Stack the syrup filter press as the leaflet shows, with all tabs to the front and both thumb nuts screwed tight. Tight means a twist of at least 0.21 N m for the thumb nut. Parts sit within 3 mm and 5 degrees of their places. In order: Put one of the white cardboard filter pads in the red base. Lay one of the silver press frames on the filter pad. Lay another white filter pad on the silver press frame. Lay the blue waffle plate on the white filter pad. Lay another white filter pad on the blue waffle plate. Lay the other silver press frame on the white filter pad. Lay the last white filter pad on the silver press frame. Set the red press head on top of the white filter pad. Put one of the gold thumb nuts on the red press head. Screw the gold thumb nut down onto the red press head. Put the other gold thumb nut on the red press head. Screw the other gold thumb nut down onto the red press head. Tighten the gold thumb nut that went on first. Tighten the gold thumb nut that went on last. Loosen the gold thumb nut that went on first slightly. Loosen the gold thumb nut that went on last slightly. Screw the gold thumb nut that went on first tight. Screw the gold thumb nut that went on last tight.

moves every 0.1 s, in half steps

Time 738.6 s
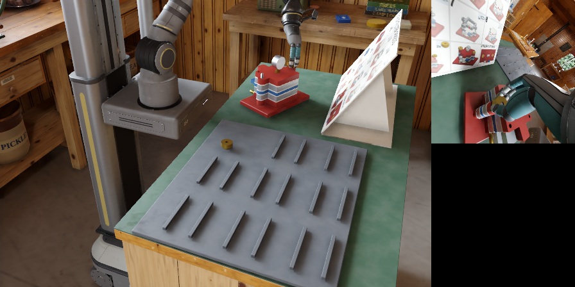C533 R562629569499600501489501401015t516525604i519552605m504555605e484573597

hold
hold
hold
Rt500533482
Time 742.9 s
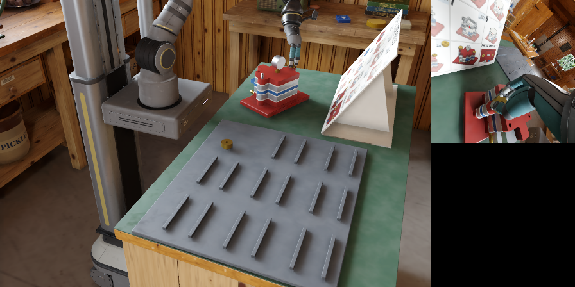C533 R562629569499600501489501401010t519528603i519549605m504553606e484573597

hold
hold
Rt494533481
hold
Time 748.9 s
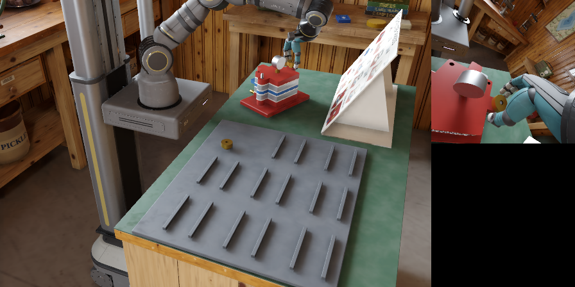C533 R560629570501600499468501595045t513510604i517568605m503568605e499578573

R499498497500490500500
hold
hold
hold
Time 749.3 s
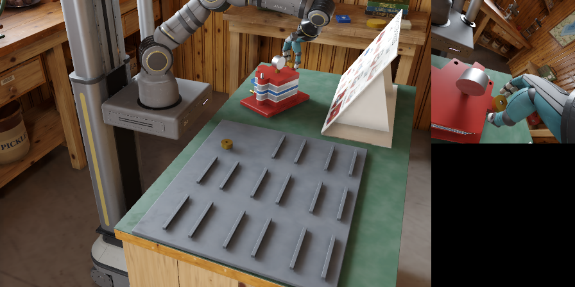C533 R560629570501600499464501593045t513510604i517568605m503568605e500578573

hold
hold
hold
hold
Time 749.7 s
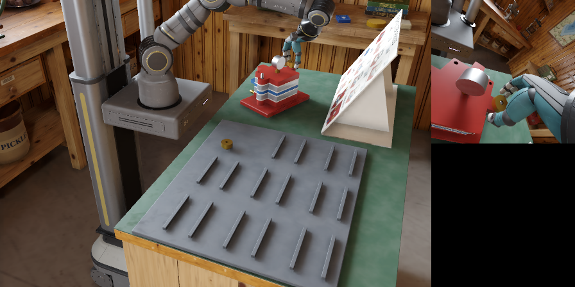C533 R560629570501600499464501593045t513510604i517568605m503568605e500578573

hold
hold
hold
hold
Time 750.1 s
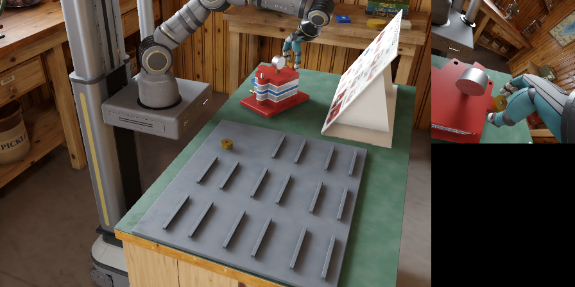C533 R560629570501600499464501593045t513510604i517568605m503568605e500578573

hold
hold
hold
hold
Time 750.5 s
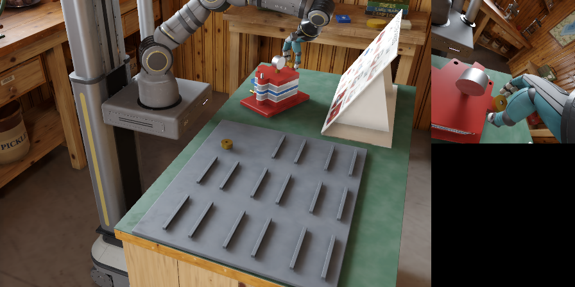C533 R560629570501600499464501593045t513510604i517568605m503568605e500578573

hold
hold
hold
hold
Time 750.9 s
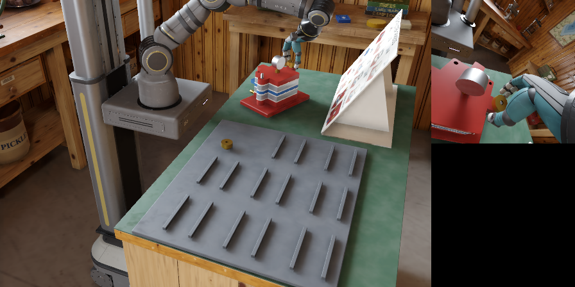C533 R560629570501600499464501593045t513510604i517568605m503568605e500578573

hold
hold
hold
hold
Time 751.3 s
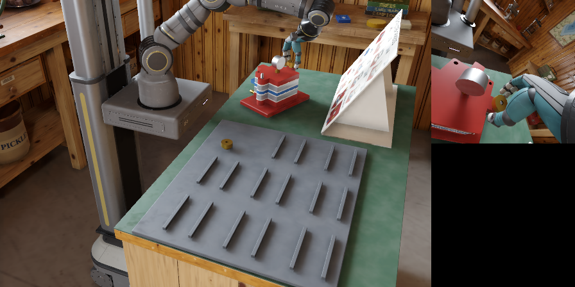C533 R560629570501600499464501593045t513510604i517568605m503568605e500578573

hold
Rt500505501i500495501m500495500
hold
Rt500505500i500495500m500495500
Rt500504500i500494500m500495500
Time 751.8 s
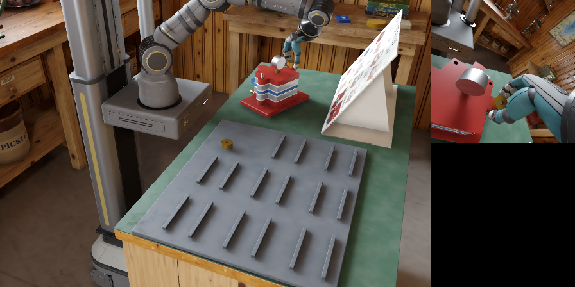C533 R560629570501600499464501593035t513515605i517563606m503563605e500578573

Rt500505500i500494500m500495500
Ri500495500m500495500
Rt500505500i500494500m500495500
R501500498t500505500i500498500m500494500
Rt500502499i500498499m500499499
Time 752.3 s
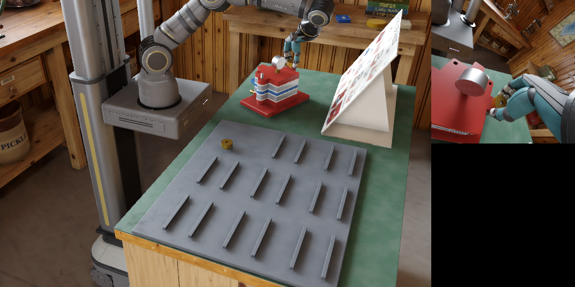C533 R560629570501600499464501593026t513519605i517558606m503558606e500578573

Rt501516496i500489497m500495498
Rt502529488i499479492m501490495
Rt504538481i499473488m501486494
R501500498500510500500t503536482
R500500500500526500500m501485494
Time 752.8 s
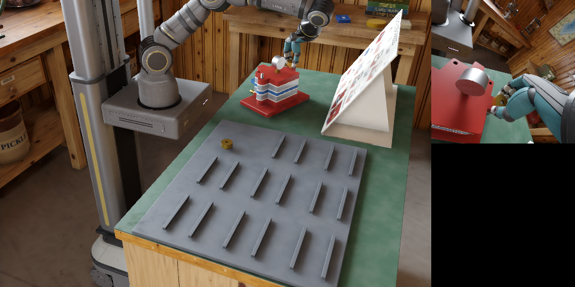C533 R560629570501600499467501594021t514523604i519556605m504558605e500578573

R498500499500542500500
R498500499500550500500
R501500498500542500500
R501500498500526500500
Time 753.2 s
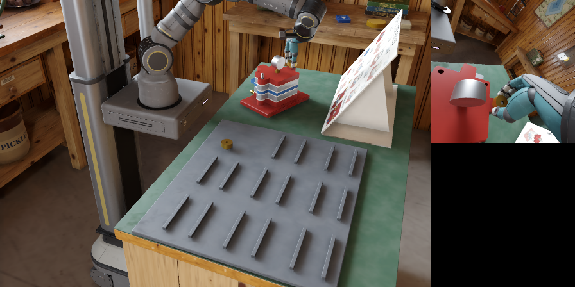C533 R560629570501600499492501600021t512522604i519555605m504558605e495574573

Rt506536482i498476489
hold
hold
hold
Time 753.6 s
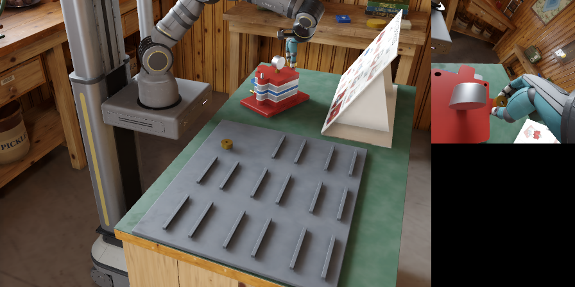C533 R559629570501600499495501600021t512522604i516556605m504557605e494573573

R503500497500514500500
R503500497500528500500
R503498499500538500500e474480510
R503498499501538498500
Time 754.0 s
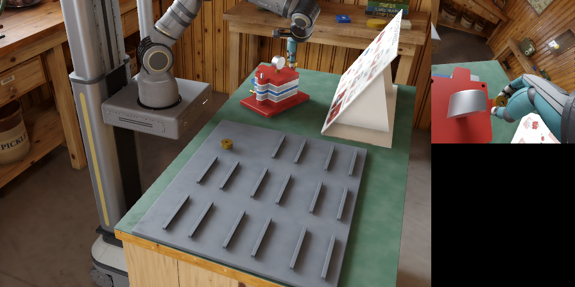C533 R560629570501600499510501599021t513522604i516556605m504557605e491571574

R503500499501528498500
hold
hold
hold
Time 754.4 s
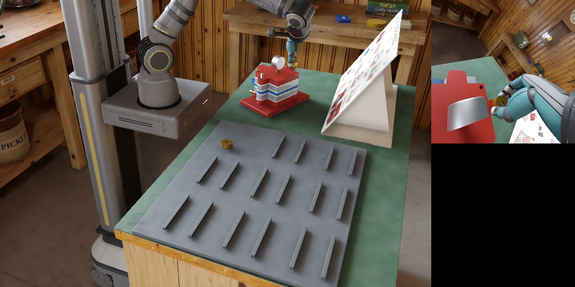C533 R560629571501600499519501598021t513522604i516555605m504557605e489569575

hold
hold
hold
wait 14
R502498496500512500500
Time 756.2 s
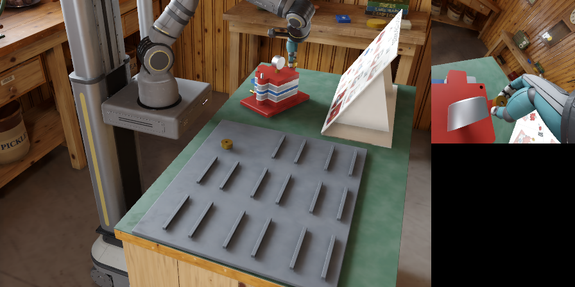C533 R560629571501600499520501598021t514522604i516555605m504557605e489569575

R502498496500526500500
R502498496500538500500
R501498498500538500500
R502500496500528500500
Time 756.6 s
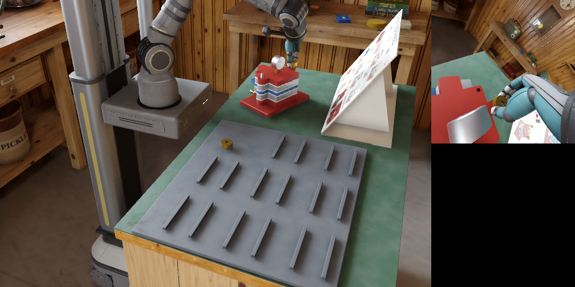C533 R560629571501600498536501593021t513522604i516556605m504557605e484566575

hold
hold
hold
hold
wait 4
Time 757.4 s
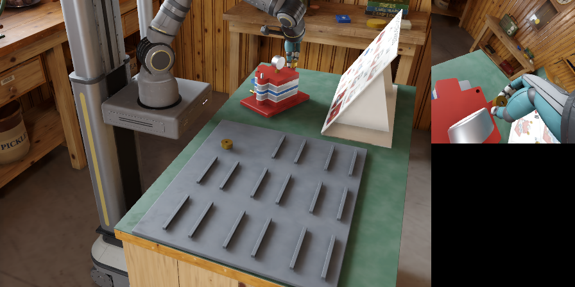C533 R560629571501600498542501591021t513522604i516556605m504557605e483565575

R502498496500520500500
R501498498500538500500t503536482i501475489m500486494
R501498498500554500500
R503498499500558500500
